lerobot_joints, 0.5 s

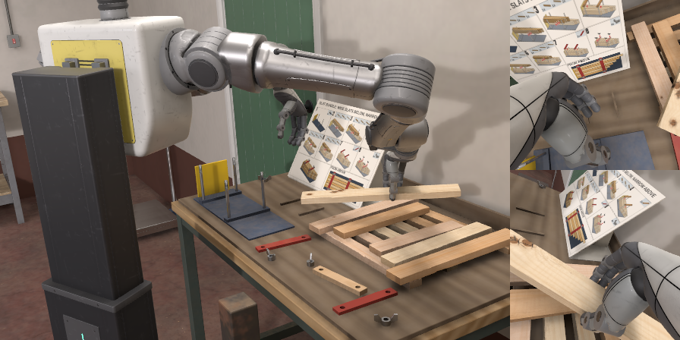R joints 23 82 -55 109 69 -22 12, 552 -437 134, -1 10 -99, 89 45 4, 44, tips 14 20 134, 24 81 135, 7 80 135, -11 79 132. L joints 65 13 -59 92 60 -96 73, 565 -124 254, -51 -1 -86, -85 19 50, 55, tips 13 -15 134, 25 -86 135, 6 -87 135, -11 -87 131. Torso joints 888. Base. Camera -906 -996 716, 79 54 -31, 54 -84 -8
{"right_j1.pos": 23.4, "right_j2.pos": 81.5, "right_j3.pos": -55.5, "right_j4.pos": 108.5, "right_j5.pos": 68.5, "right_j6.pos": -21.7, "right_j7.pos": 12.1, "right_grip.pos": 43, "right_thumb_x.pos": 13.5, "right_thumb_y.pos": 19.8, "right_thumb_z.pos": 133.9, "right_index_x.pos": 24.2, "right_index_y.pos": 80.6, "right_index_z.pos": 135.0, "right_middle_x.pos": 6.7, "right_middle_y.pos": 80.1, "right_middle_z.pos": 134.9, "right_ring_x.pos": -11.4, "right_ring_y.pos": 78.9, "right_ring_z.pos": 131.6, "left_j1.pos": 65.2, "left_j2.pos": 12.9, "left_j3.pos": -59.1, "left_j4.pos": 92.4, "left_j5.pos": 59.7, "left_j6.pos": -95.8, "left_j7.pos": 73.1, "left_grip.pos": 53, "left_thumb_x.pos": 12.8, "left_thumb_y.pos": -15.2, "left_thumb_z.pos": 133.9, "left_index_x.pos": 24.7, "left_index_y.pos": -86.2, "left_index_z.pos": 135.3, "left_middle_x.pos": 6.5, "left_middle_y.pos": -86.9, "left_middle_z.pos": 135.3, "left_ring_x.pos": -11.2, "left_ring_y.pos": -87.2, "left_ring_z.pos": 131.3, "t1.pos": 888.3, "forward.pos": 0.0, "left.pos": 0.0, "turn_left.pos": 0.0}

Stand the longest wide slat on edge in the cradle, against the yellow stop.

{"right_j1.pos": -2.3, "right_j2.pos": 56.2, "right_j3.pos": -28.6, "right_j4.pos": 124.8, "right_j5.pos": 3.0, "right_j6.pos": -48.6, "right_j7.pos": 61.1, "right_grip.pos": 28, "right_thumb_x.pos": 16.2, "right_thumb_y.pos": 53.9, "right_thumb_z.pos": 124.0, "right_index_x.pos": 23.2, "right_index_y.pos": 60.5, "right_index_z.pos": 131.0, "right_middle_x.pos": 6.6, "right_middle_y.pos": 70.4, "right_middle_z.pos": 132.0, "right_ring_x.pos": -11.3, "right_ring_y.pos": 72.7, "right_ring_z.pos": 130.6, "left_j1.pos": 71.4, "left_j2.pos": 10.7, "left_j3.pos": -62.5, "left_j4.pos": 84.7, "left_j5.pos": 67.8, "left_j6.pos": -93.2, "left_j7.pos": 75.7, "left_grip.pos": 53, "left_thumb_x.pos": 13.2, "left_thumb_y.pos": -15.4, "left_thumb_z.pos": 134.1, "left_index_x.pos": 24.7, "left_index_y.pos": -86.4, "left_index_z.pos": 135.4, "left_middle_x.pos": 6.4, "left_middle_y.pos": -87.0, "left_middle_z.pos": 135.4, "left_ring_x.pos": -11.3, "left_ring_y.pos": -87.1, "left_ring_z.pos": 131.3, "t1.pos": 889.0, "forward.pos": 0.0, "left.pos": -0.1, "turn_left.pos": 0.0}
